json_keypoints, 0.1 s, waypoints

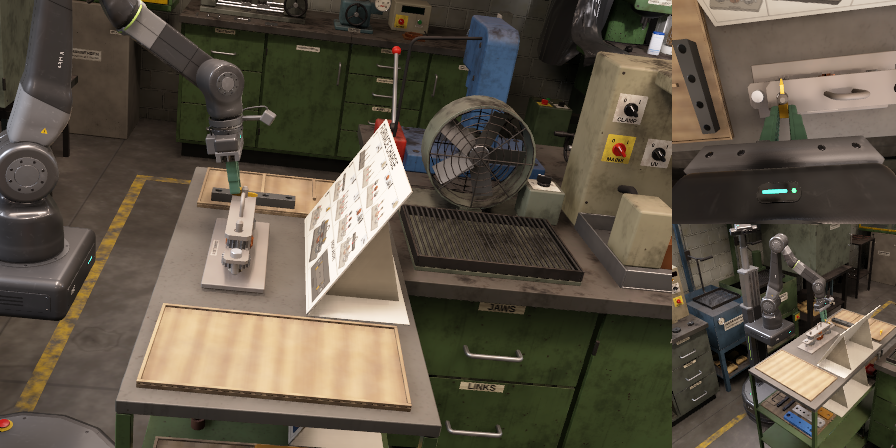R 461 90 121, 20 0 -98, 0 -100 0, 13. Base. Camera 540 -1416 737, 9 91 -41, 99 -3 13
{"arm": {"points": [437.2, 90.3, 238.9, 461.2, 106.4, 121.3, 461.3, 73.5, 121.4]}, "base": [0.0, 0.0, 0.000]}

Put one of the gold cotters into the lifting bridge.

{"arm": {"points": [438.2, 90.3, 238.9, 462.8, 115.1, 121.5, 463.2, 65.2, 121.6]}, "base": [0.1, 0.0, 0.000]}
